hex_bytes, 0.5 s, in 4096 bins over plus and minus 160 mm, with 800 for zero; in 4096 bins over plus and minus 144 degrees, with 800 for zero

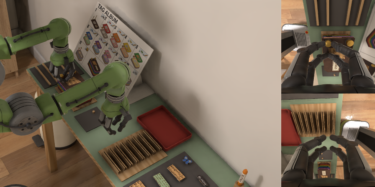R -11 1080 935, 0 100 0, -81 0 -59, 8, tips 19 -12 146, 18 12 146, -18 12 147, -18 -12 147. L -242 1157 1269, 0 100 0, 83 0 56, 12, tips 19 14 146, 18 -14 146, -18 -5 146, -18 5 146. Base. Camera 1239, 5 70 72, 100 -8 0

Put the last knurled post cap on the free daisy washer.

800800800800800800F038008008008008008008008008008008008008027B88087FF7FF90DE4E8038AE84380070286980070C8758008E9872800800800
